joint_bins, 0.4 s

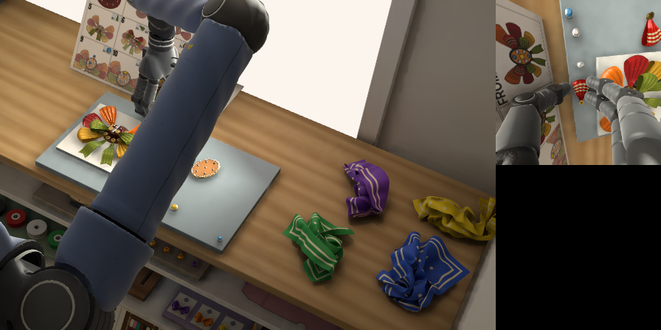R joints 119 4 -128 84 -62 41 -5, 795 49 45, -17 -4 -98, -98 15 17, 25, tips 0 -24 176, 15 23 178, -15 23 178. Torso joints 555. Camera -436 -730 1416, 63 27 -73, 47 -88 8

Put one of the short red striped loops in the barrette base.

128 128 128 128 128 128 128 29 128 128 128 128 127 128 128 123 128 128
